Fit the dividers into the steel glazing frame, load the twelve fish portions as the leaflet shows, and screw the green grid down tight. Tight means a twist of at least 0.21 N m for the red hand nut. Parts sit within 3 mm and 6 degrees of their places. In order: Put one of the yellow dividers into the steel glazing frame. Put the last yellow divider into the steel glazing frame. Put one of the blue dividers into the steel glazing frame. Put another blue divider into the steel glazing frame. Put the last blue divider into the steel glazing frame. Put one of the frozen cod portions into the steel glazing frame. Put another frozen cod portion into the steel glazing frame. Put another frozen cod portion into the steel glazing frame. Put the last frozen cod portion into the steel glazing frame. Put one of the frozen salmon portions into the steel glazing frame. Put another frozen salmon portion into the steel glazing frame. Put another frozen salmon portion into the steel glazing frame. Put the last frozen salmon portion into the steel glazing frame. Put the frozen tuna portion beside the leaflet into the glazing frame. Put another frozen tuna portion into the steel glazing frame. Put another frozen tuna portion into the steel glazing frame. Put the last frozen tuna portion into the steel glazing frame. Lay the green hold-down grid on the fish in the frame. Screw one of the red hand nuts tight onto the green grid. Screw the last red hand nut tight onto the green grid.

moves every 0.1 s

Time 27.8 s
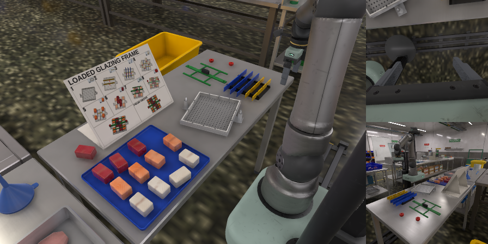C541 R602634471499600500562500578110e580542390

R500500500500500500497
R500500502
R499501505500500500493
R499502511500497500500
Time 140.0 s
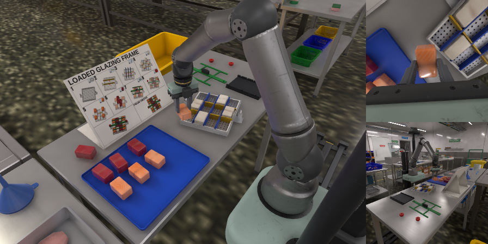C541 R499664460499600500591500542041e539553398

R513499531500517500500
R515501530500517500500
R514502531501518500500
R514501532501518500500
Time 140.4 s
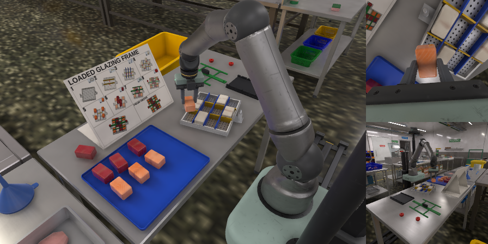C541 R505664474499600501599500516041e537557404

R513499532500518500500
R513498532500518500500
R512500531500517500500
R511502532500517500500
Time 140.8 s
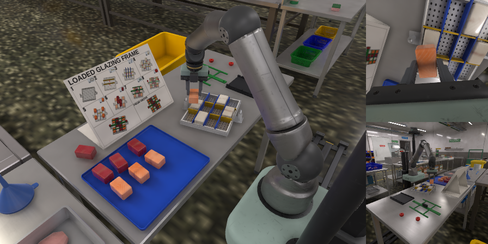C541 R511664488500600500599500488041e535562412

R513502534500517500500
R516502536501516500500
R516506534501512500500
R514511530500507500500
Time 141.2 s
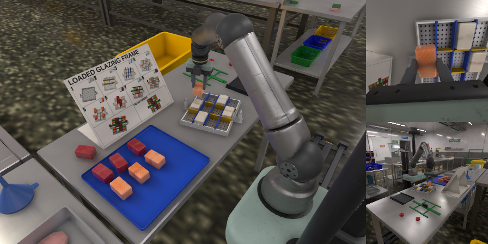C541 R517666504500600501594500466041e534570423

R510514522
R506514514
R502512507501500500500
R501511502
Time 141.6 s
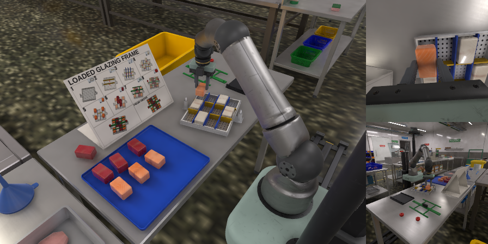C541 R520672511500600501593500463041e534576429

R501509500e496504501
R501507500
hold
hold
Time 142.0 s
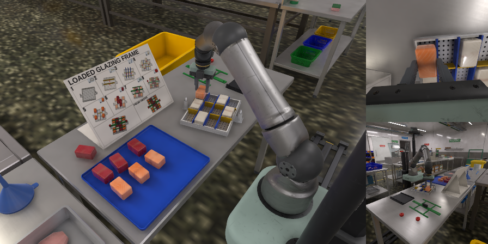C541 R520675511500600501593500463041e533578430

hold
R500500500
hold
R500501500
R500503500
R501505500
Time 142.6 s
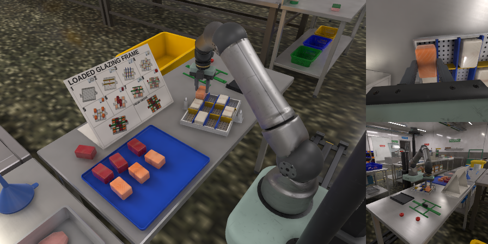C541 R520676511500600501593500463041e533578430

R501507500
R501508500
R501509500
R500509500
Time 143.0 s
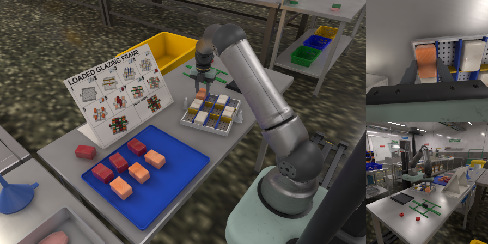C541 R521680511500600501593500463041e533579431

R499508500
R499507500
R500505500
hold
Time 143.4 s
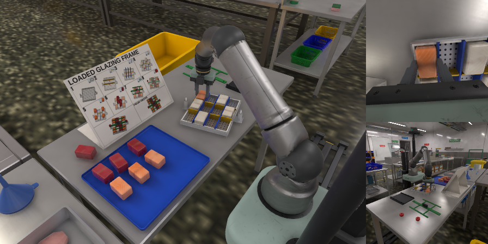C541 R520682511500600501593500463041e532581432

hold
R499500500500500500508
hold
R500500500
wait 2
